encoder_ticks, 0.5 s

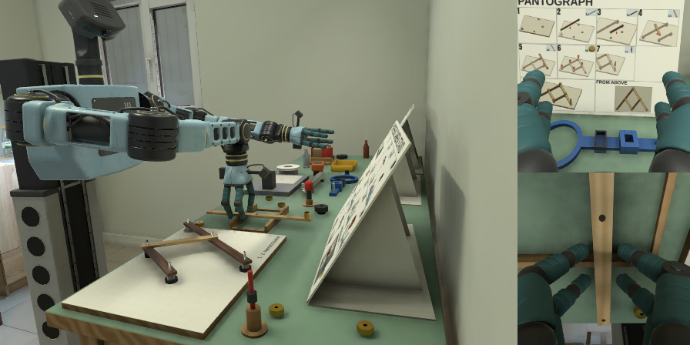R joints 82 7 -92 87 -98 86 0, 422 54 19, 0 0 -100, -17 -99 0, 28, tips 19 -22 131, 19 22 131, -19 21 131, -19 -22 131. L joints 26 77 -35 89 -151 -2 -41, 646 464 165, 98 -14 -13, -14 -99 0, 112, tips 19 66 131, 19 -66 131, -19 -66 131, -19 66 131. Torso joints 608. Base. Camera 701 -894 326, -22 95 -20, 98 21 -5
2979,2129,998,3039,934,3028,2048,28,19,-22,131,19,22,131,-19,21,131,-19,-22,131,2349,2922,1646,3059,335,2026,1578,112,19,66,131,19,-66,131,-19,-66,131,-19,66,131,608,0,0,2048

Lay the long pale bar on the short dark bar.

2975,2129,993,3038,929,3022,2047,21,19,-17,131,19,18,131,-19,17,131,-19,-18,131,2348,2922,1647,3059,335,2026,1578,112,19,66,131,19,-66,131,-19,-66,131,-19,66,131,608,0,0,2048
